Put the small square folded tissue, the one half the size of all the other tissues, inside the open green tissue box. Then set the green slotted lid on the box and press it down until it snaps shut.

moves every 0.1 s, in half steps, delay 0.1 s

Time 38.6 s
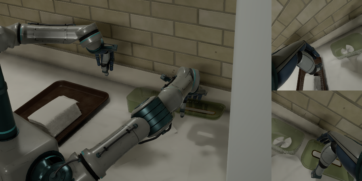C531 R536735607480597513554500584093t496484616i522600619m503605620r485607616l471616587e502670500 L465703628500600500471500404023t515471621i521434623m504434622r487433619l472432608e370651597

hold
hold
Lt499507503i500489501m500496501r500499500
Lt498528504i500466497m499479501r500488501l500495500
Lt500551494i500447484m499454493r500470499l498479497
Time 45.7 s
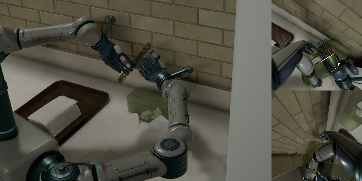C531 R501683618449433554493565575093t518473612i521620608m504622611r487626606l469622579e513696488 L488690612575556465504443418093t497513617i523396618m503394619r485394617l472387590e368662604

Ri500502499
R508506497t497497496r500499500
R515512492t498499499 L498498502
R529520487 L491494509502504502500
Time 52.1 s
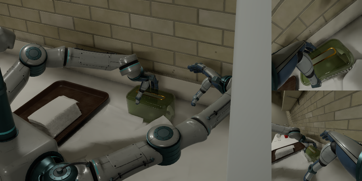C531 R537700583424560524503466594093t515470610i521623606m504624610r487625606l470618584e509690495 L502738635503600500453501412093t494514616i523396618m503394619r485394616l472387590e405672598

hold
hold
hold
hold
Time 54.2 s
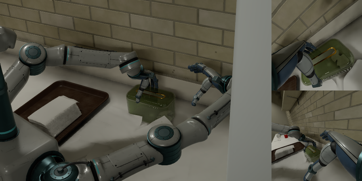C531 R537700583424560524503466594093t515470610i521623606m504624610r487625606l470618584e509690495 L502737635503600498453500412093t496513617i523396618m503394619r485394617l472387590e404671598

L500476500
L500482500
L500502500
L502522500
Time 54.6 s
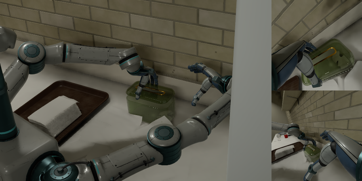C531 R537700583424560524503466594093t515470610i521623606m504624610r487625606l470618584e509690495 L502732635503600498453500412093t496513617i523396618m503394619r485394617l472387590e404670598

L500528500
L500520500
L500512500
L500510500
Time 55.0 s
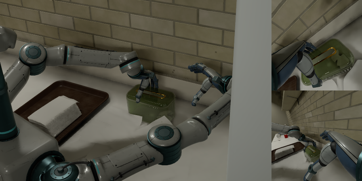C531 R537700583424560524503466594093t515470610i521623606m504624610r487625606l470618584e509690495 L502737635503600498453500412093t496513617i523396618m503394619r485394617l472387590e404671598

L500510500
L500510500
L500510500
L500514500
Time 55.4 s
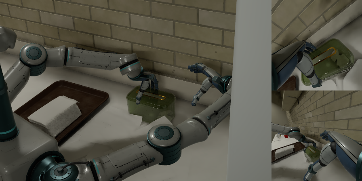C531 R537700583424560524503466594093t515470610i521623606m504624610r487625606l470618584e509690495 L502739635503600499453500412093t496513617i523396618m503394619r485394617l472387590e405672598

L500516500
L500518500
L500522500
L500524500
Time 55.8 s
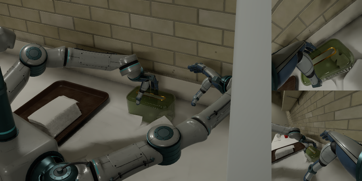C531 R537700583424560524503466594093t515470610i521623606m504624610r487625606l470618584e509690495 L502739635503600499453501412093t496513617i523396618m503394619r485394617l472387590e405672598

L500524500
hold
hold
L498518500
L498512500
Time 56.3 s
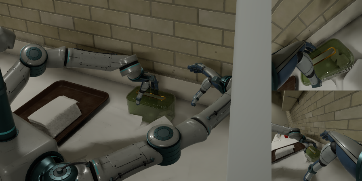C531 R537700583424560524503466594093t515470610i521623606m504624610r487625606l470618584e509690495 L502739635503600500453501412093t495513616i523396618m503394619r485394616l472387590e405673598

L500506500
L500500500
L500494500
L500490500
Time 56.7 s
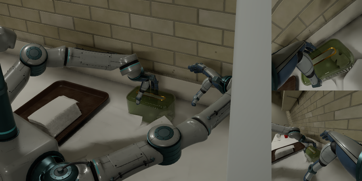C531 R537700583424560524503466594093t515470610i521623606m504624610r487625606l470618584e509690495 L502739635503600499453500412093t496513617i523396618m503394619r485394617l472387590e405672598

hold
hold
hold
hold
hold
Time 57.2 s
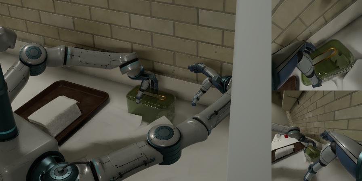C531 R537700583424560524503466594093t515470610i521623606m504624610r487625606l470618584e509690495 L502738635503600498453500412093t497513617i523396618m503394619r485394617l472387590e404672598

L500502500
L500506500
L500506500
L500504500
hold
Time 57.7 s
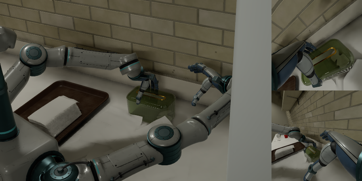C531 R537700583424560524503466594093t515470610i521623606m504624610r487625606l470618584e509690495 L502738636503600498453500412093t496513617i523396618m503394619r485394617l472387590e405672598

hold
L500504500t499496501i500501501m500503501r500504501
Lt500499500i500501500m500501500r500501500
Lt499502499i500498499m500498499r500498500l500498498
Lt502504498i500495497m500495497r500496500l499497497
L500502500t504510497i500488492m500491494r500487495l498494493
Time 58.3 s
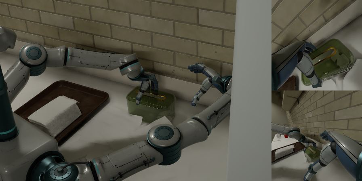C531 R537700583424560524503466594093t515470610i521623606m504624610r487625606l470618584e509690495 L502739635503600499453500412093t496515616i523395617m503393619r485393616l471386589e405672598

Lt510512495i499488492m501487493r501483490l499496496
Lt513508499i499491494m501491497r502488492l501500500
Lt514504500i499495497m501494499r502495496l501502502
Lt509500500r501500500
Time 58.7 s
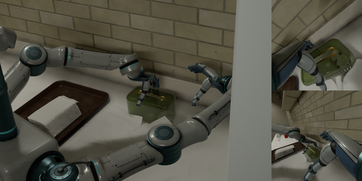C531 R537700583424560524503466594093t515470610i521623606m504624610r487625606l470618584e509690495 L502739635503600498453500412093t507527615i522382609m504381613r487377608l470383585e405672598

Lt503500499
Lt502500499i499499500r500501501
hold
L500486500
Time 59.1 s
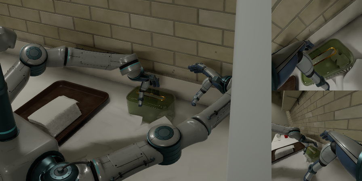C531 R537700583424560524503466594093t515470610i521623606m504624610r487625606l470618584e509690495 L502739635503600498453500412093t514528614i522380609m504379613r487378609l471384586e405672598

L500460500
L495442492
L486436479
L478436466
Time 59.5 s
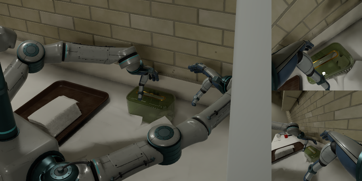C531 R537700583424560524503466594093t515470610i521623606m504624610r487625606l470618584e509690495 L501730634503600498453500412093t515527614i521380609m504379613r487378609l471384586e403669597

L471434455
L469440453
L474454463500498502500
L485472475
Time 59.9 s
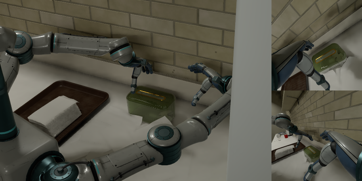C531 R537700583424560524503466594093t515470610i521623606m504624610r487625606l470618584e509690495 L495716625503600499453500412093t515527614i521380609m504379613r487378609l471384586e396659596

hold
L500500500
hold
hold
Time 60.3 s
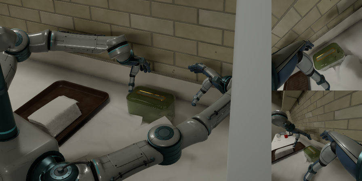C531 R537701583424560524503466594093t515470610i521623606m504624610r487625606l470618584e509690495 L494714623502600498453500412093t515527614i521380609m504379613r487378609l471384586e394656595

hold
hold
hold
hold
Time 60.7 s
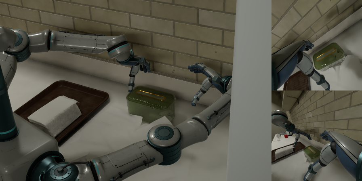C531 R537700583424560524503466594093t515470610i521623606m504624610r487625606l470618584e509690495 L494714623502600498453500412093t515527614i521380609m504379613r487378609l471384586e394656595

hold
hold
hold
hold
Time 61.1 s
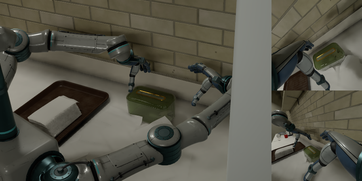C531 R537700583424560524503466594093t515470610i521623606m504624610r487625606l470618584e509690495 L494714623502600498453500412093t515527614i521380609m504379613r487378609l471384586e394656595

hold
hold
hold
hold
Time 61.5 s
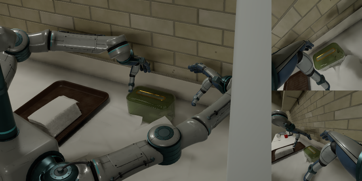C531 R537700583424560524503466594093t515470610i521623606m504624610r487625606l470618584e509690495 L494714623502600498453500412093t515527614i521380609m504379613r487378609l471384586e394656595

done
